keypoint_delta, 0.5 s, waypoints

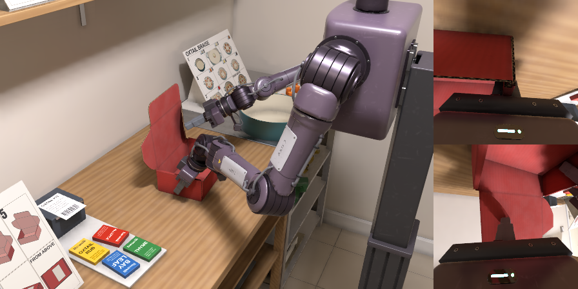R -84 722 1419, -88 46 -10, 11 0 -99, 0. L -107 858 1238, -45 87 19, -39 0 -92, 9. Base. Camera 885, 1 49 87, 100 -2 0

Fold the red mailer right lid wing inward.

R463503508500500503501500494 L501505500499497506496497498 B500500500
